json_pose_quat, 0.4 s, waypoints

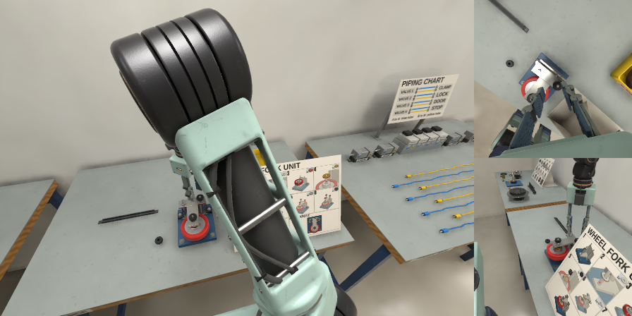R 470 159 171, 0 0 -100, 82 -58 0, 42. Base. Camera 2 116 716, 73 -17 -66, -23 -97 0
{"arm": {"position": [0.470, 0.159, 0.171], "rotation": [0.001, 0.888, 0.461, 0.002], "gripper": 0.042}, "base": [0.000, 0.000, 0.000]}

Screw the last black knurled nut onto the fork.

{"arm": {"position": [0.443, 0.223, 0.182], "rotation": [0.000, 0.640, 0.768, -0.001]}}
